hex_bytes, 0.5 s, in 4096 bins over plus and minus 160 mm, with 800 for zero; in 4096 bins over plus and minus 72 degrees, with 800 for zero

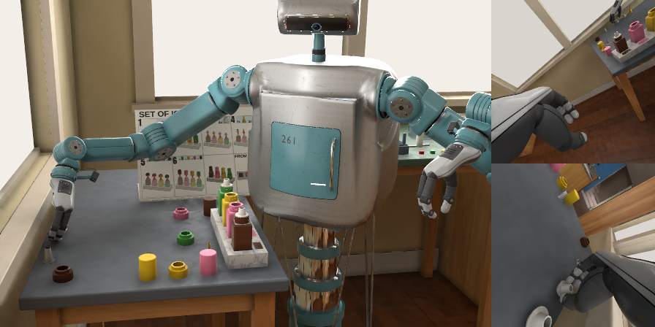R -483 562 1356, -33 94 -12, 34 0 -94, 21, tips 15 28 124, 21 64 126, 4 65 125. L 392 390 1087, 0 100 0, 87 0 50, 31, tips 15 -24 124, 21 -70 125, 4 -70 125. Base. Camera 588, 0 26 96, 100 -1 0

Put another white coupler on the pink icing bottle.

8037FE809800800800DE58028058018007D0803800794801800800800800800800ACE800800800800800800800800800800800800
